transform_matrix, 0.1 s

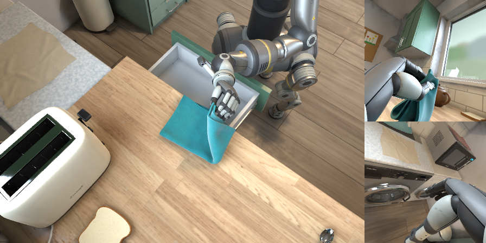R 550 23 1115, 1 0 -100, 100 0 1, 81, tips 13 -10 103, 18 89 104, 3 89 105, -11 90 102, -24 88 86. L 391 629 1024, 59 80 -14, 53 -51 -67, 0, tips 20 -42 101, 18 -52 106, 5 -43 103, -11 -41 102, -23 -44 92. Camera 481 965 1696, -1 -43 -90, -99 9 -4
right matrix: 0.001 1.000 0.005 0.550 1.000 -0.001 0.001 0.023 0.001 0.005 -1.000 1.115; gripper: 0.081; thumb: 0.013 -0.010 0.103; index: 0.018 0.089 0.104; middle: 0.003 0.089 0.105; ring: -0.011 0.090 0.102; little: -0.024 0.088 0.086
left matrix: 0.607 0.535 0.588 0.391 -0.318 -0.515 0.796 0.629 0.729 -0.670 -0.142 1.024; gripper: 0.000; thumb: 0.020 -0.042 0.101; index: 0.018 -0.052 0.106; middle: 0.005 -0.043 0.103; ring: -0.011 -0.041 0.102; little: -0.023 -0.044 0.092

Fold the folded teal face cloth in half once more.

left matrix: 0.645 0.490 0.586 0.396 -0.340 -0.504 0.794 0.627 0.684 -0.712 -0.159 1.021; thumb: 0.019 -0.073 0.077; index: 0.016 -0.023 0.092; middle: 0.005 -0.036 0.099; ring: -0.011 -0.042 0.102
